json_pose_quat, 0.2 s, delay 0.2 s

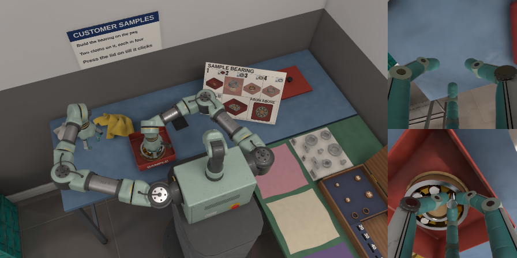R 387 160 55, 1 0 -100, -35 94 -1, 13, tips 0 -15 145, 12 7 145, -13 7 145. L 485 438 165, 0 0 -100, 12 -99 0, 45, tips 0 30 147, 27 -15 146, -26 -15 147. Base. Camera -448 269 1560, 50 -19 -84, -35 -94 1
{"right": {"position": [0.387, 0.160, 0.055], "rotation": [0.003, -0.178, 0.984, -0.003], "gripper": 0.013, "thumb": [0.000, -0.015, 0.145], "index": [0.012, 0.007, 0.145], "middle": [-0.013, 0.007, 0.145]}, "left": {"position": [0.485, 0.438, 0.165], "rotation": [0.002, -0.998, -0.060, 0.000], "gripper": 0.045, "thumb": [0.000, 0.030, 0.147], "index": [0.027, -0.015, 0.146], "middle": [-0.026, -0.015, 0.147]}, "base": [0.000, 0.000, 0.000]}

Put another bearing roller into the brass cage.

{"right": {"position": [0.387, 0.160, 0.048], "gripper": 0.000, "thumb": [0.000, -0.010, 0.143], "index": [0.004, 0.003, 0.142], "middle": [-0.006, 0.003, 0.142]}, "left": {"gripper": 0.044, "index": [0.026, -0.015, 0.147], "middle": [-0.027, -0.015, 0.147]}}
